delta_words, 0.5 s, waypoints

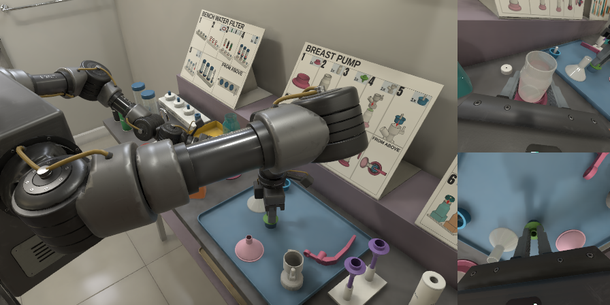R 74 669 623, 0 100 0, 4 0 -100, 15. L -34 660 864, 92 37 -14, -15 1 -99, 51. Base. Camera 710, -3 59 81, 100 6 0

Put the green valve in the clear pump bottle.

R left 4 up 45 away 7 ccw 2 close 7 L right 0 close 11 B500500500
